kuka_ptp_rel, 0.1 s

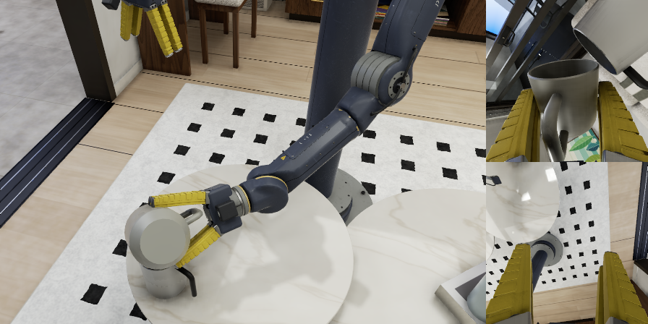R joints 71 35 -84 104 109 -108 91, 558 -161 904, 0 0 -100, 20 -98 0, 110. L joints 25 6 -19 43 -3 28 52, 785 176 720, 97 -23 0, 15 63 -76, 98. Camera 974 606 1325, -50 -53 -68, -74 68 1

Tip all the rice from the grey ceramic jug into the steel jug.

R: GRIP(110.2)
L: PTP_REL {A1 -0.06, A2 -0.17, A3 0.21, A4 0.11, A5 -0.17, A6 -0.26, A7 -0.68}
L: GRIP(89.1)
